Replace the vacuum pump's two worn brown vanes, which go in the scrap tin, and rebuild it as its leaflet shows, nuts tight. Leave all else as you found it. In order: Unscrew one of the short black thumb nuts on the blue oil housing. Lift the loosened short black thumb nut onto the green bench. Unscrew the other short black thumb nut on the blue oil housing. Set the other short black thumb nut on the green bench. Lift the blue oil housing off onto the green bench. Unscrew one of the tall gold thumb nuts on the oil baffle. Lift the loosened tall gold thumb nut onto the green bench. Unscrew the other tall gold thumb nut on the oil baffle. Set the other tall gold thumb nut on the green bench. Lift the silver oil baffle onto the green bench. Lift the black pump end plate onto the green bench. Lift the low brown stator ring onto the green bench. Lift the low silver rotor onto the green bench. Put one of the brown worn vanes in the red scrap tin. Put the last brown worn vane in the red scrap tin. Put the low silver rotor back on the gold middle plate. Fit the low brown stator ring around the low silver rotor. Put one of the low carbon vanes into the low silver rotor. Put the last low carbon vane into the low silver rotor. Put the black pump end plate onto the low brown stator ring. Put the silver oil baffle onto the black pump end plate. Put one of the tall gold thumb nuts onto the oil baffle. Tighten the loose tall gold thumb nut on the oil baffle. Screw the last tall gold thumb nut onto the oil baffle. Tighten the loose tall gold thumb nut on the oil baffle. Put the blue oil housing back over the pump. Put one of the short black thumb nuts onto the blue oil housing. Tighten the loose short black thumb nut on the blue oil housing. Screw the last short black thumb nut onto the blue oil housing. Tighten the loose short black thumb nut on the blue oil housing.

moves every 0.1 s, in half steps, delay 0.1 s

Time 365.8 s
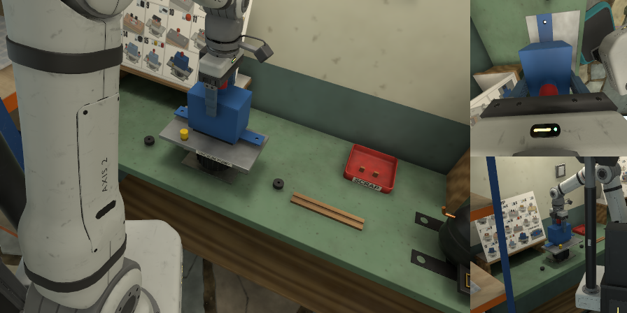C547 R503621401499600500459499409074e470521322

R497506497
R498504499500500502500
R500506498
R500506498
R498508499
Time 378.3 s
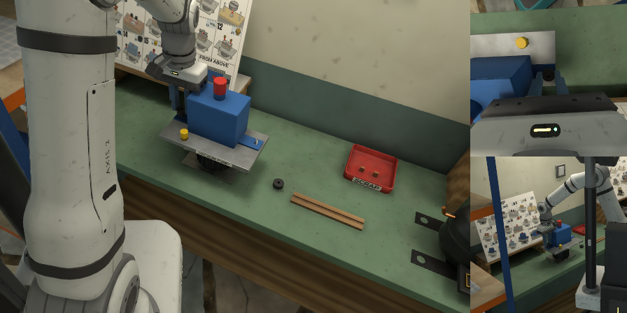C547 R478635408501600501411500546023e466524333

R501500498500616500500
R501500498500618500500
R501500498500618500500
R501500498500616500500
R500500498500616500500
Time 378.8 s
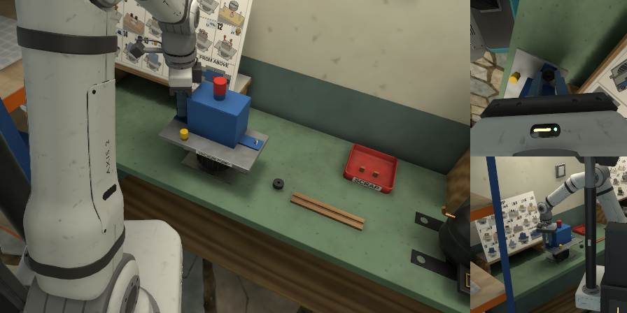C547 R476635409501600500498500600023e466524333

R500500500500616500500
R500502500500616500500
R500502500500618500500
R500502498500618500500
R501500498500608500500
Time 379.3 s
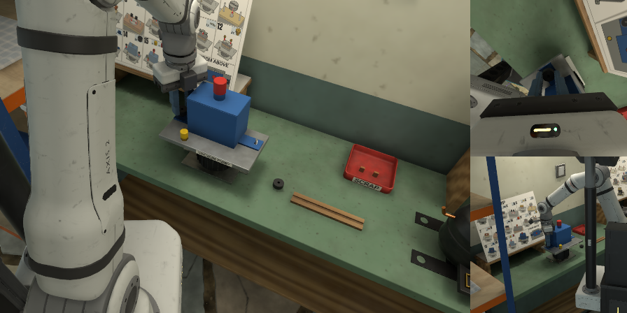C547 R476635411501600499587500550023e466524333

R501500498500568500500
R501500498500526498500
hold
R501500498500500500500
hold
hold
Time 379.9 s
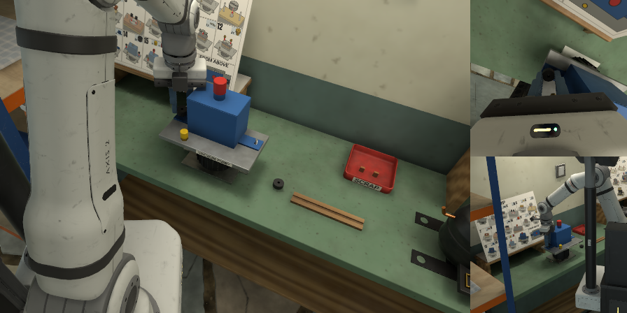C547 R476635412500600499599500510023e466524333

R500500500500500500500
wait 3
R500500500500500500514
R500500500500500500509
hold
hold
R500500500500496500500
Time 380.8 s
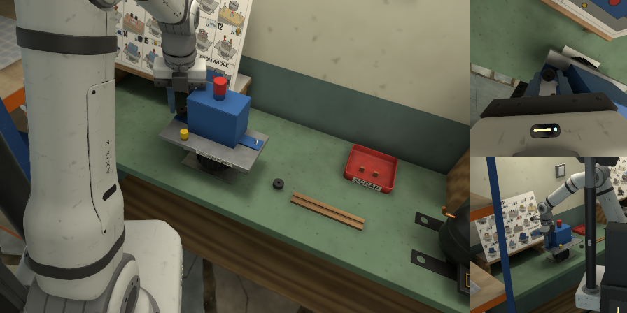C547 R476635412500600499600500510032e466524333

R500500500500460500500
R500500502500416500500
R500500502500392500500
R500500500500386500500
R500500500500384500500
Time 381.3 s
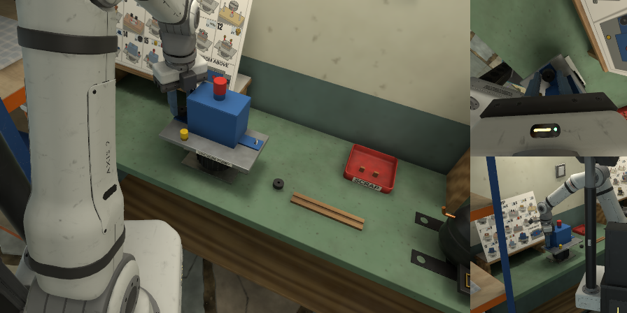C547 R475635411501600499576500565032e466524333

R500500500500384500500
R500500500500384500500
R500498498500384500500
R500498498500386500500
R500500500500386500500
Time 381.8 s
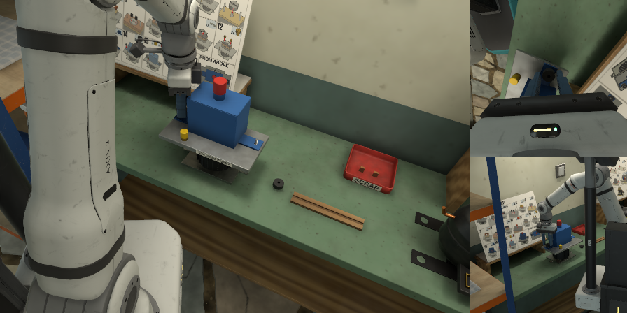C547 R476635409501600501480500598032e466524333

R500500500500384500500
R500500500500384500500
R500500500500386500500
R500500500500386500500
R500500500500384500500
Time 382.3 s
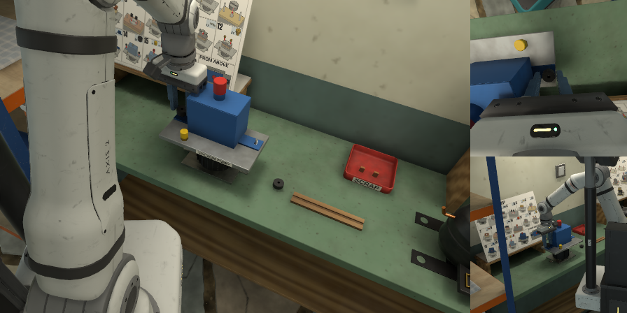C547 R479635408500600502405500532032e466524333

R500500500500384500500
R500500500500384500500
R500500500500384500500
R500500500500386500500
R500498500500386500500
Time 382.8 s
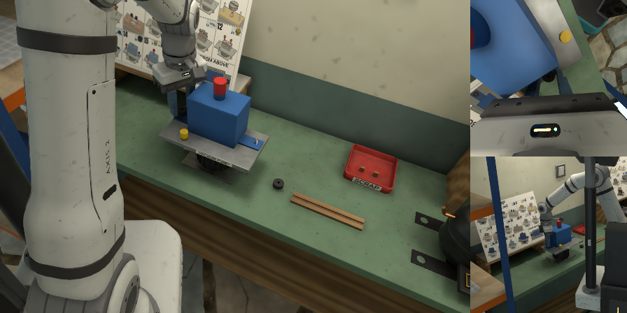C547 R480635410498600501426499432032e466524333

R500498500500384500500
R500498500500384500500
R500500500500386500500
R500500500502386500500
R500500500502384500500
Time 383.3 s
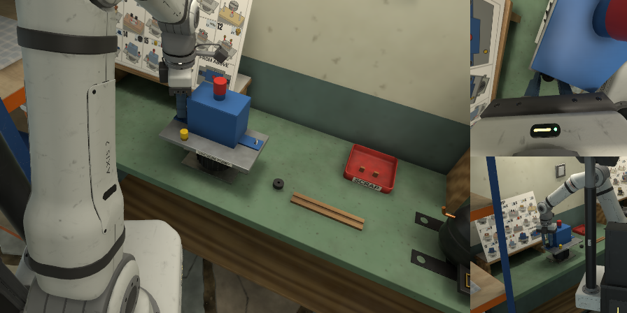C547 R480635413498600499522499402032e466524333

R500500500500388500487
R500500500500422500500
R500500500500466500500
hold
hold
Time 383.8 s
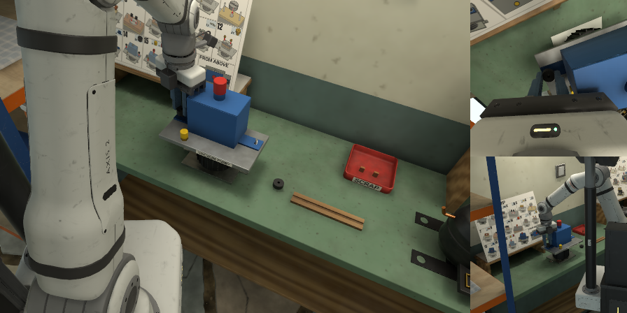C547 R478635413499600499578500438023e466524333

R500500500500502500495
hold
hold
R500500500500546500500
R500500500500594500500
R500500498500614500500
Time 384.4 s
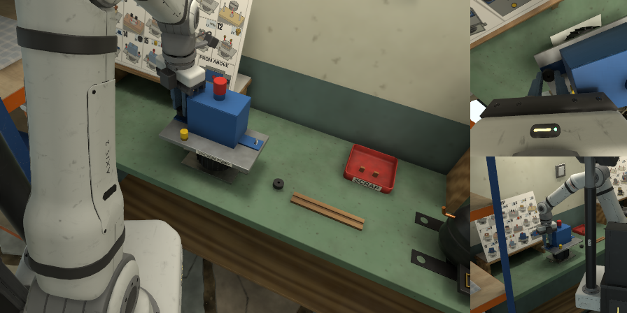C547 R478635413499600499570500428023e466524333

R500500498500614500500
R500500498500616500500
R500500498500616500500
R500500498500616500500
R500500498500616500500
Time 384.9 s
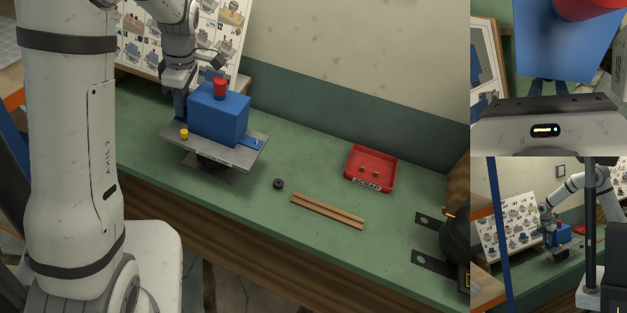C547 R480635412499600500472500404023e466524333

R500500498500616500500
R500500498500614500500
R500500498500614500500
R500500500500616502500
R500498500500616502500
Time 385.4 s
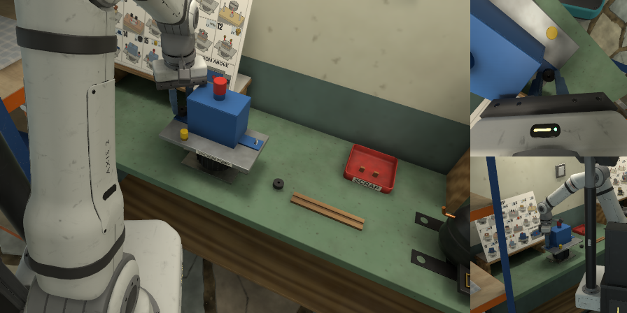C547 R480635409500600502403500477023e466524333

R500498500500616500500
R500500500500616500500
R498500500500614502500
R500500500500614502500
R500500500500616500500
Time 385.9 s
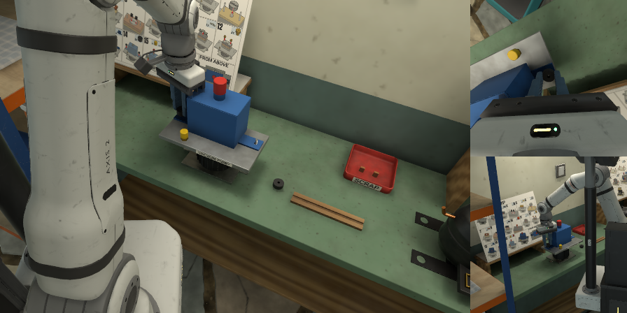C547 R478635408501600501432500574023e466524333

R498500500500616500500
R498500500500616500500
R498500500500616500500
R498500500500616500500
R498500500500614500500
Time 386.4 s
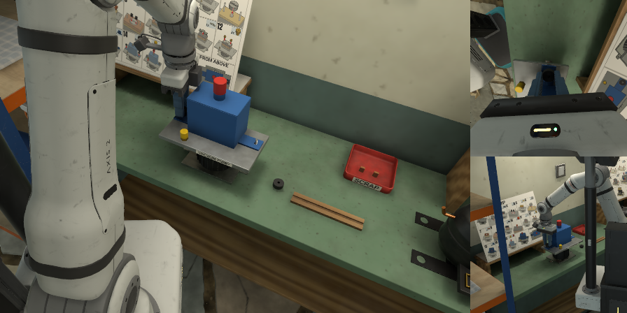C547 R475635410502600500531500595023e466524333

R500500500502614500500
R500500500502616500500
R500500502500608500500
R500500502500568500500
R500500500500526500500
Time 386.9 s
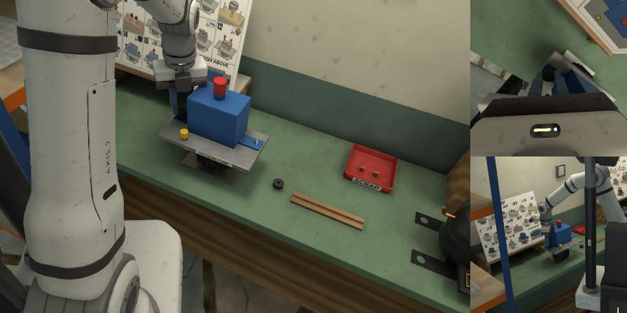C547 R476635412501600498598500522023e466524333

hold
hold
R500500502500500500515
R500500502500500500509
R500500500
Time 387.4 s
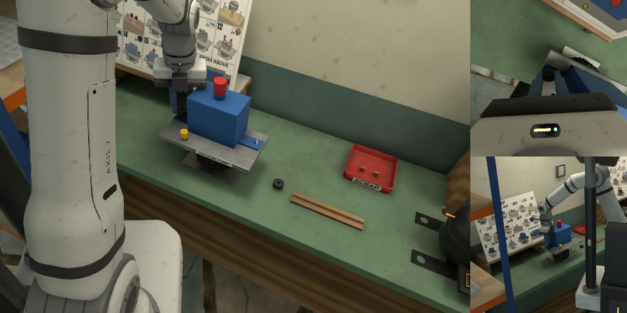C547 R476635413500600498599500510027e466524334

hold
R500500498500492500500
R500502500500452500500
R500502500502410500500
R500500500502390500500
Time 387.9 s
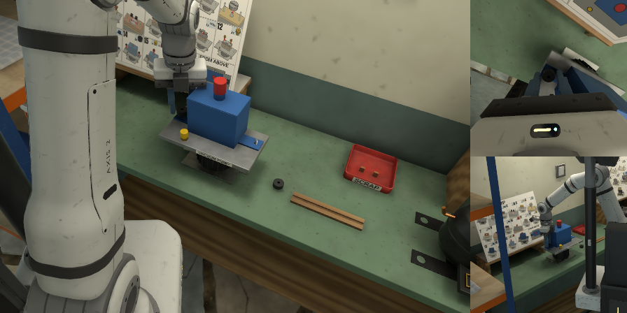C547 R476636412501600498597500524032e466524334

R502498500500386500500
R500498500500384500500
R500500502500384500500
R500500500500384500500
R500500500500386500500
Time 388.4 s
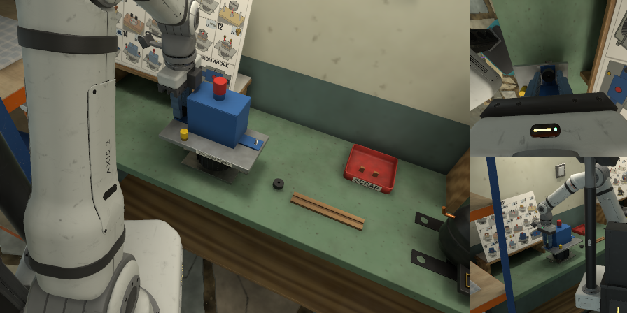C547 R476636410501600500529499596032e466524333

R500498500500386500500
R498498500500384500500
R500500500500384500500
R502500500500384500500
R502500500500386500500
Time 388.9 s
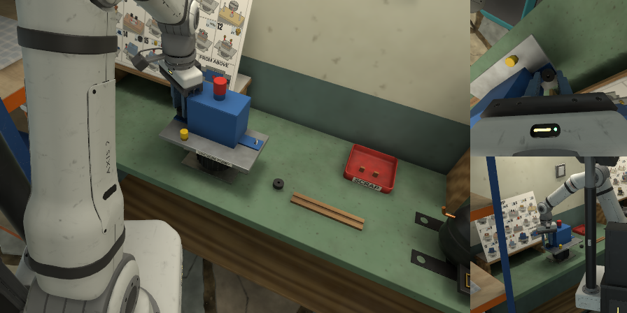C547 R477635408500600502431499572032e466524333

R500500498500386500500
R500500498500384498500
R500500500500384498500
R500500500500384500500
R500500502500384500500
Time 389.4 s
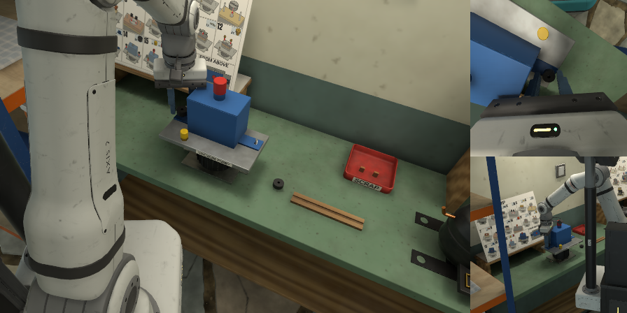C547 R480635409499600501403500475032e466524333

R500500500500386500500
R500500500500386500500
R500500500500384500500
R500500500500384500500
R500498500500386500500
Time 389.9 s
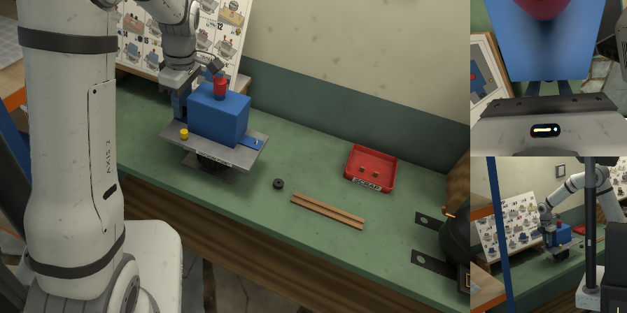C547 R481636412498600500474500403032e466524333

R500498500500386500500
R500498500500384500500
R500498500500392500487
R500500500500432500500
R500500500500474500500
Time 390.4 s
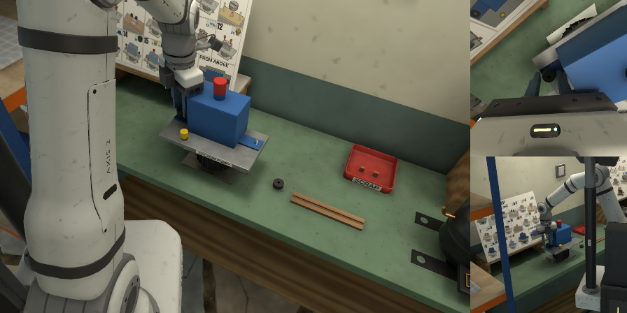C547 R478635413499600498570499429032e466524333

hold
hold
R500500498500500500495
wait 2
R500500500500548500500
R500500500500594500500
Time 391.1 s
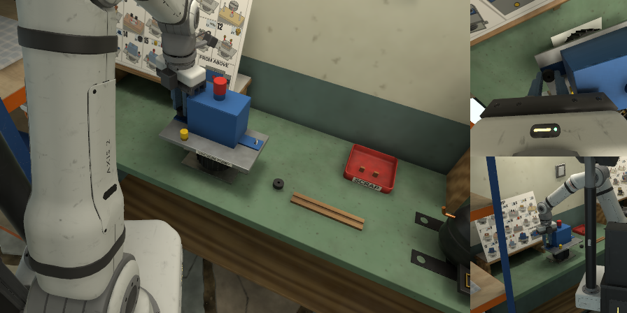C547 R478635414500600499578499437023e466524333

R500500500500614500500
R498500500500616500500
R498500500500616500500
R498502500502616500500
R499502502502616500500
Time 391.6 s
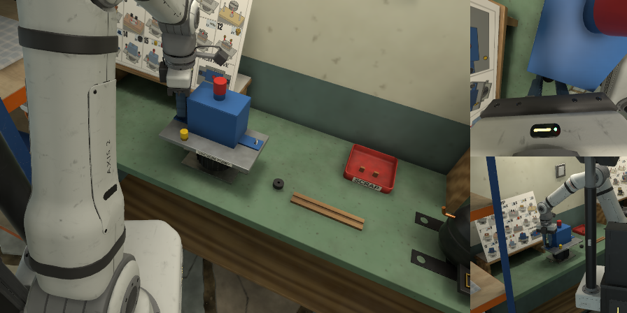C547 R480635412499600499493499400023e466524333

R499502502500614500500
R499502502500614500500
R499502502500616500500
R500500502500616500500
R500500502502616500500
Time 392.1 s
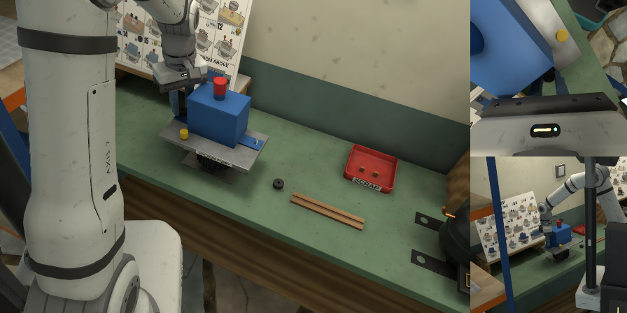C547 R480635409499600501410500457023e466524333

R500500502502616500500
R502500501500614500500
R502500501500614500500
R502500501500616500500
R502500501500616500500
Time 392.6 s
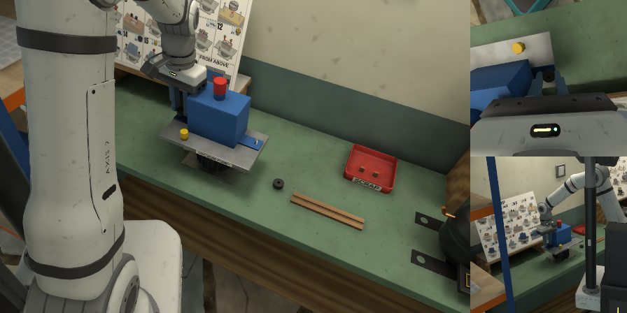C547 R478635408500600501418500557023e466524333

R502500501500616500500
R502500500500616500500
R502502500500616500500
R502500500500614500500
R504500499500614500500
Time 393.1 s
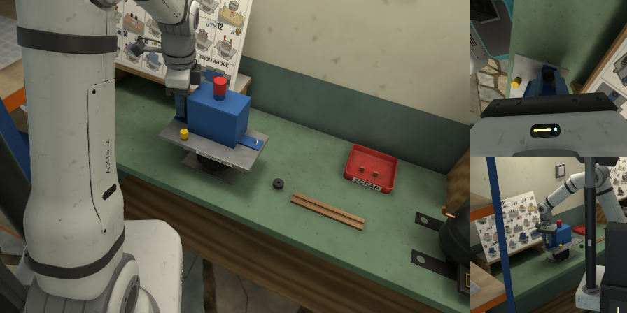C547 R475635409501600500511499599023e466524333

R504500499500616500500
R504500499500616500500
R501502498498616500500
R501502498498608500500
R501502498498568500500
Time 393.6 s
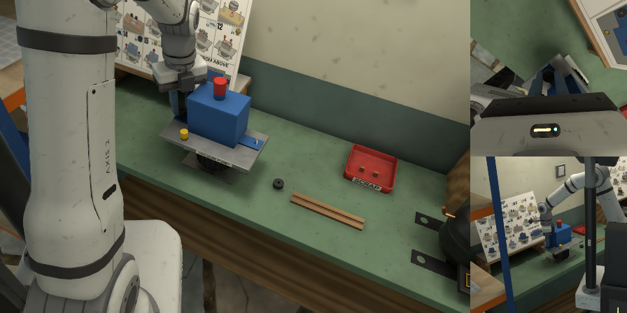C547 R475635412501600499592500540023e466524333

R500502498500526500500
hold
hold
R500500500500500500500
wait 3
R500500500500500500514
R500500500500500500509
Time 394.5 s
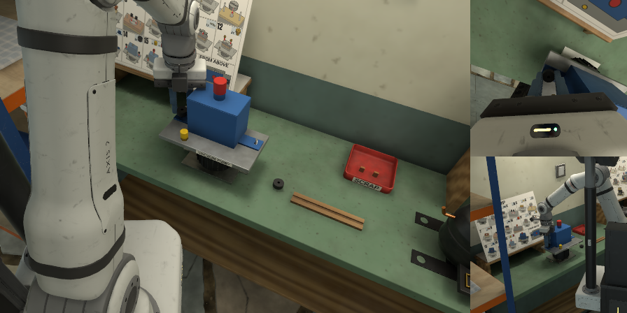C547 R476635413500600499600500510023e466524333

hold
hold
R500500500500496500500
R500500500500460500500
R500500500500416500500
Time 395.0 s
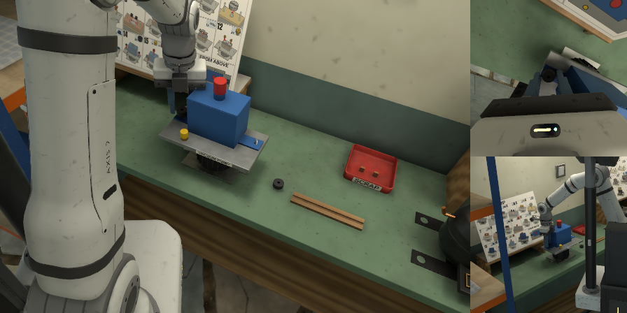C547 R476636413501600499599500514032e466524333

R500500498500392500500
R500498498500386500500
R500498500500384500500
R502500501500384500500
R502502501500384500500
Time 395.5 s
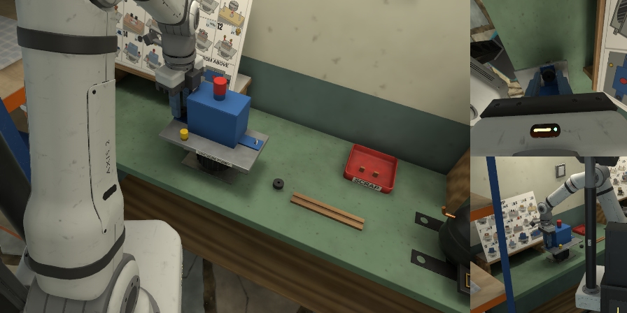C547 R475635410501600500543499591032e466524333

R500500500500384500500
R498498500500384500500
R500498498500386500500
R500500498500386500500
R500500500500384500500
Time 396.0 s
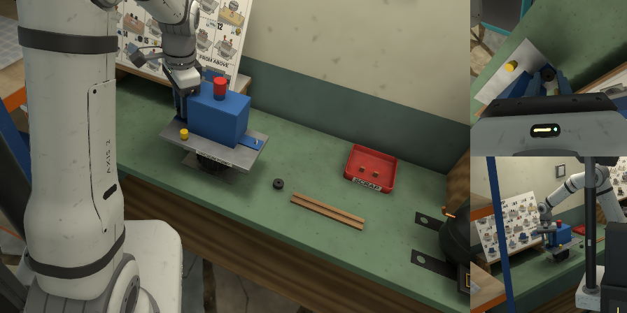C547 R477635408500600501442499582032e466524334

R499500502500384500500
R500500500500384500500
R500500500500386500500
R500500500502386500500
R500500500502384500500
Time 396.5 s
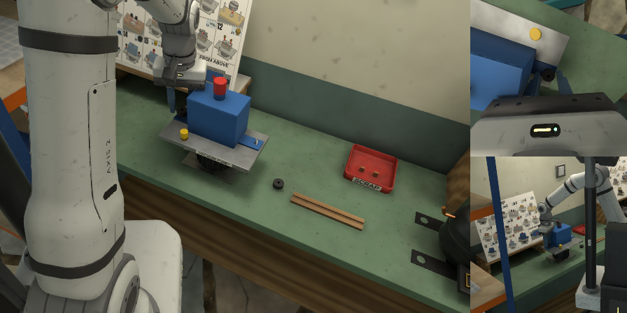C547 R480636409499600501401499490032e466525334

R500500498500384500500
R500500500500386498500
R500502500500386500500
R500500498500384500500
R501500498500384500500
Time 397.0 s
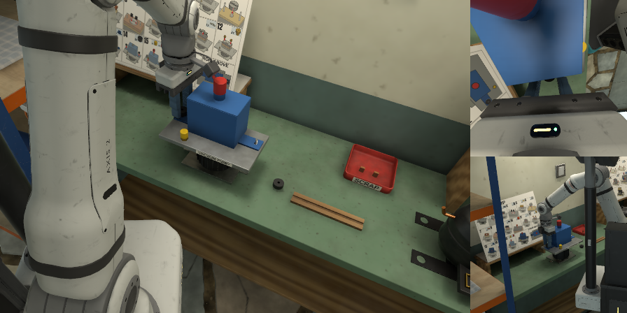C547 R480636411498600500460499408032e466524334

R500500500500384500500
R498500500500384500500
R498500500502386500500
R500500500502388500487
R502500500500422500500
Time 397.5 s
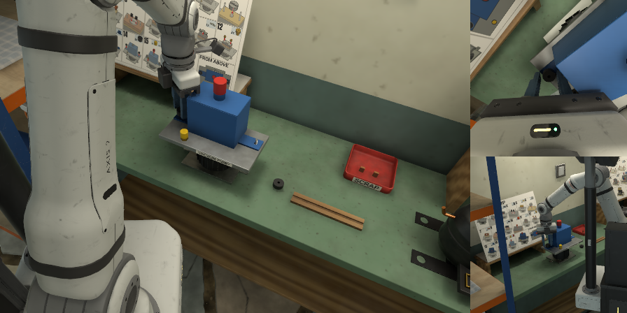C547 R478636413499600499560500420032e466524334

R500500502500468500500
R500500500500494500500
hold
hold
R500498502500548500495
R500498502500594500500
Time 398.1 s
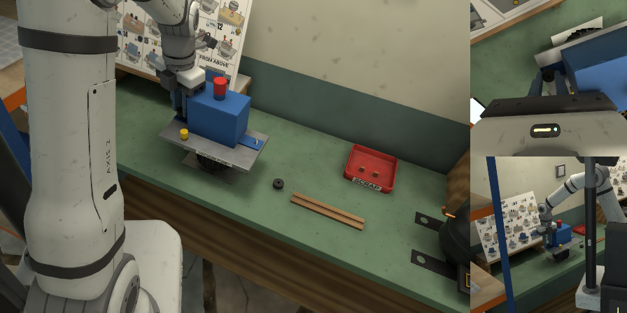C547 R478636413499600498578499437023e466524334

R500498502500614500500
R500498500500616500500
R500498500500618500500
R500498500500616500500
R502498500500616500500
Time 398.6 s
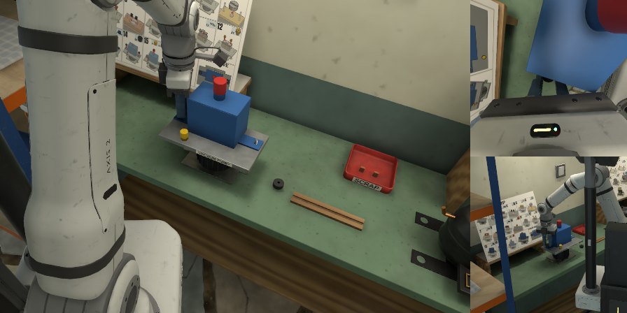C547 R480636412498600500493500400023e466524334

R502498500500616500500
R502498500500616500500
R501498498500614500500
R501496498500614500500
R501496498500616500500
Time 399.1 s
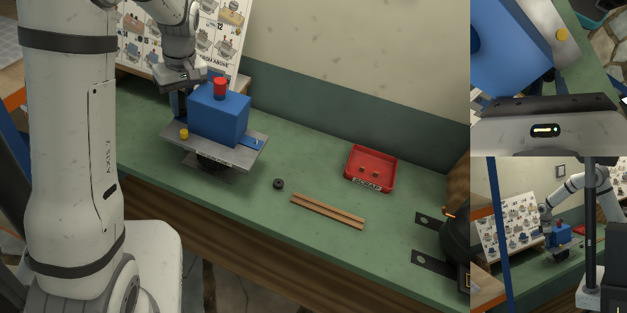C547 R480636410499600501410500457023e466524333

R500496500500616500500
R500496500500616500500
R500496500500616500500
R500496500500616500500
R500496500500614500500
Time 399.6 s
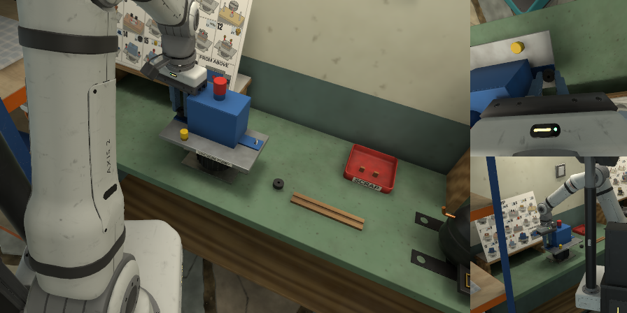C547 R478636408501600502419500558023e466524334

R498496500500614500500
R498496500500616500500
R498496500500616500500
R500496500500616500500
R500496500500616500500
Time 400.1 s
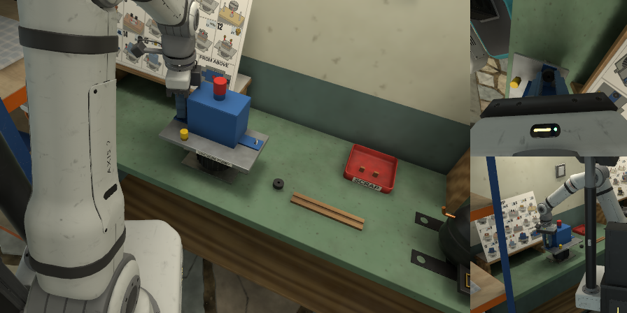C547 R476636409502600500510500599023e466524334

R500496502500614500500
R500496502500614500500
R500496502500616500500
R500496502502608500500
R500496502502568500500
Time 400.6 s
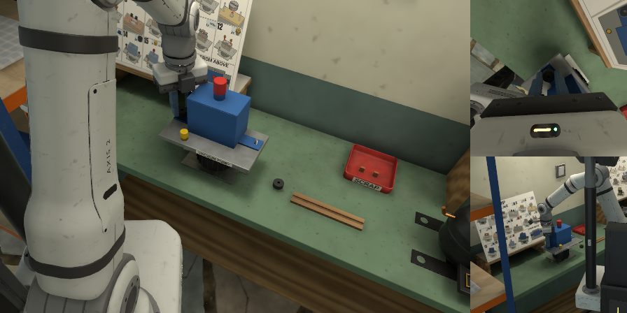C547 R476636412501600498592500540023e466525334

R500496502502526500500
hold
hold
R500496502500500500514
R500496502500500500509
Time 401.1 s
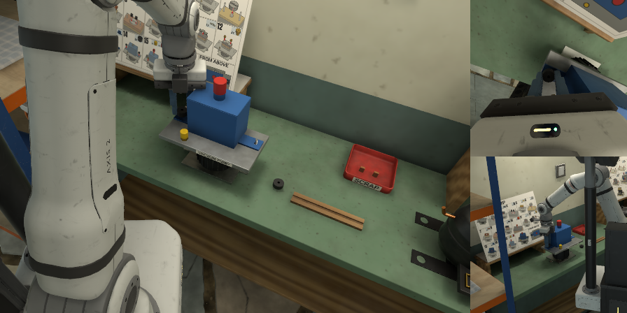C547 R476636412501600498599500510023e466525334

hold
hold
R500500500500490500500
R500500498500452500500
R500502498500410500500
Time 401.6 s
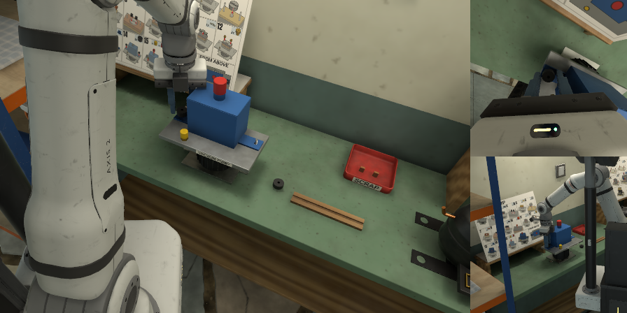C547 R476636413501600498599500516032e466524334

R501502498500390500500
R502500500500386500500
R500498500500384500500
R498498500500384500500
R500500500500384500500
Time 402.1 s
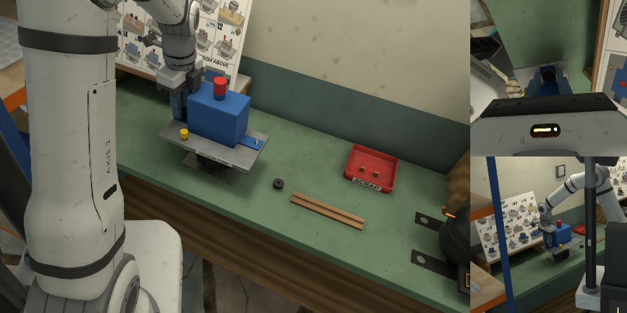C547 R475636410502600500539499592032e466524334

R500500500500384500500
R500500500500386500500
R500500500500386500500
R500500500500384500500
R500500500500384500500
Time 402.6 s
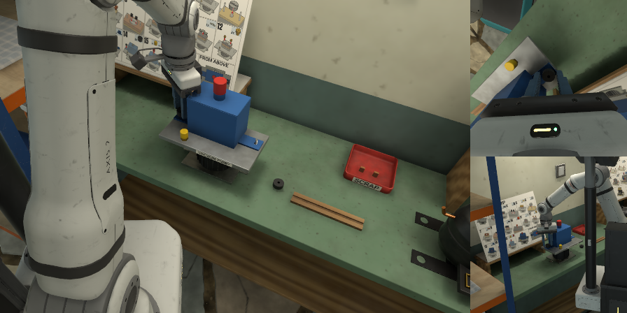C547 R477636408501600502439499579032e466524333

R500500500500384500500
R500500500500386500500
R500500500500386500500
R500500498500384500500
R500500498500384498500
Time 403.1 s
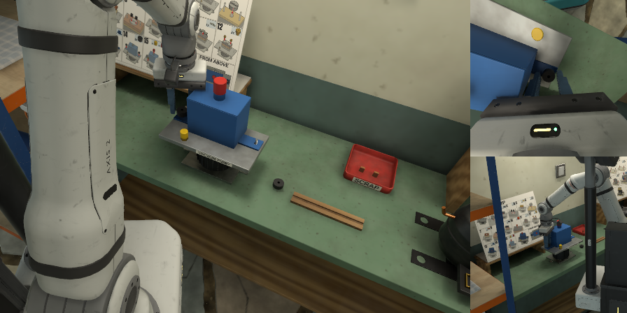C547 R480636409499600502401499485032e466524333

R500498500500384498500
R500498500500386500500
R500500500500386500500
R500500500500384500500
R500500500500384500500
